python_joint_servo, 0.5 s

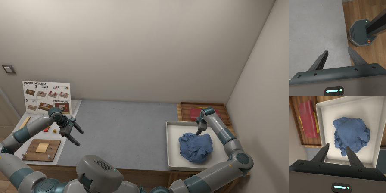R joints 93 67 -95 88 -96 74 -57, 663 -539 220, 26 -2 -97, -95 18 -26, 71. L joints 67 64 -59 118 -82 88 -37, 510 290 245, 1 -34 -94, -100 -1 0, 84. Torso joints 763. Base. Camera -176 -174 1349, 71 3 -70, 6 -100 2
right.servo_j([1.623, 1.174, -1.662, 1.539, -1.669, 1.289, -1.000])
right.gripper.move(0.071)
left.servo_j([1.172, 1.117, -1.024, 2.065, -1.430, 1.533, -0.644])
left.gripper.move(0.084)
torso.move(0.763)
base.move(0.000, 0.000, 0.000)

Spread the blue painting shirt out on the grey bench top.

right.servo_j([1.528, 1.201, -1.730, 1.516, -1.694, 1.254, -1.235])
left.servo_j([1.167, 1.117, -1.026, 2.065, -1.435, 1.528, -0.646])
torso.move(0.766)
